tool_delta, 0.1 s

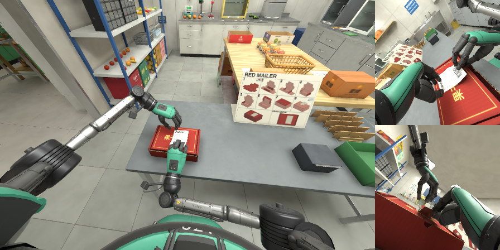R -52 486 323, 14 37 92, 5 -93 37, 0, tips 16 38 123, 21 47 125, 4 50 125, -12 47 121, -27 49 109. L -77 466 408, 20 98 -3, -97 20 14, 20, tips 14 -29 125, 21 -64 125, 3 -64 125, -13 -65 122, -27 -67 110. Base. Head 6 44. Camera 588, 0 74 67, 100 1 0

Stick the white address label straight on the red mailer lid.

R500499500t503514495i499490496m500496498r500500500l500500500 L500478513486500500501t500500500i500500500m500500500r500500500l500500500 B500500500
